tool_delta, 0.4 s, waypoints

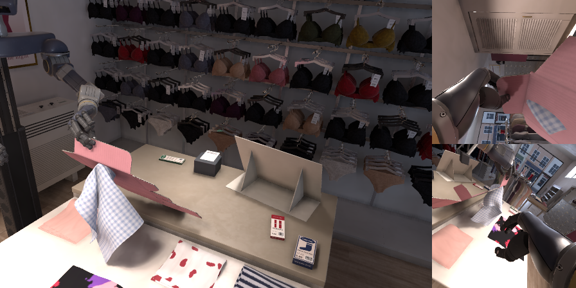R -668 498 861, 30 95 9, 92 -26 -29, 42, tips 15 18 124, 24 75 126, 6 75 125, -10 40 66, -21 39 60. L -353 414 857, 64 56 -53, 40 34 85, 0, tips 17 -42 124, 27 -52 125, 5 -56 125, -10 -43 56, -22 -42 51. Base. Camera 820, 3 41 91, 100 -7 0

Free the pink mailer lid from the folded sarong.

R501500500t500500500i500500500m500500500r500500500l500500500 L463526487506501495500t502475488i491519490m500510495r500500500l500500500 B500500500
